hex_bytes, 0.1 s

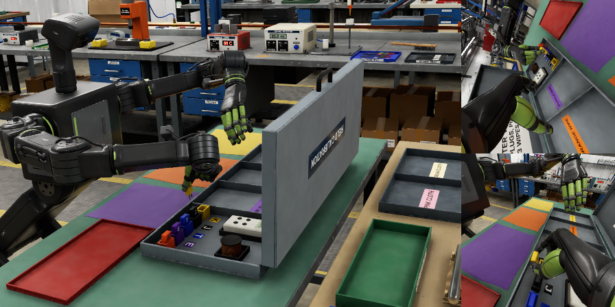R -135 562 1344, -43 85 31, 39 -14 91, 10, tips 15 29 124, 15 63 125, 7 45 62, -10 43 56, -22 42 51. L 8 497 1530, 38 91 -17, 42 -1 91, 90, tips 15 6 124, 21 -99 126, 4 -100 126, -13 -100 122, -28 -100 105. Base. Camera 679, -2 34 94, 100 5 0

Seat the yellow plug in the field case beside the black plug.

7A78617ED85286385FFFF8008008008008008008008008008008008008008008008008008008008008000F0800800800800800800800800800800800800800800800800800800
